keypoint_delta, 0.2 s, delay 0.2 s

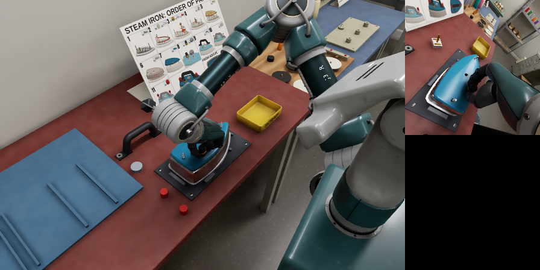R -2 615 528, 0 100 0, 62 0 78, 19, tips 15 31 123, 23 63 124, 6 67 124, -10 41 63, -21 40 57. Base. Camera 707, 0 72 69, 100 0 0

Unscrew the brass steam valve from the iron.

R502499500480499502520499499t500491502i501507502m500502502r500500502l500500502 B500500500
